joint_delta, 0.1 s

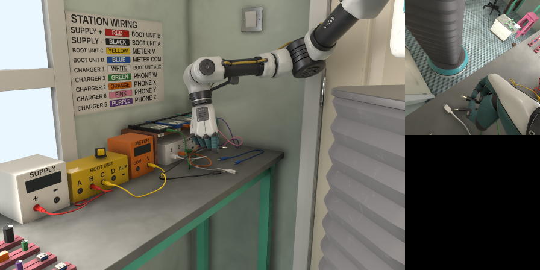R joints -7 60 99 76 -91 -61, 276 -481 92, -32 -32 -89, 24 88 -40, 0, tips 18 36 106, 19 57 108, 6 45 65, -10 42 58, -21 41 53. Torso joints 433. Base. Camera 494 458 361, -18 -96 -23, -98 18 0

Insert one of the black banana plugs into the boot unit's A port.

R494502580400494691499t500504499i501495497m500500499r500501499l500501499
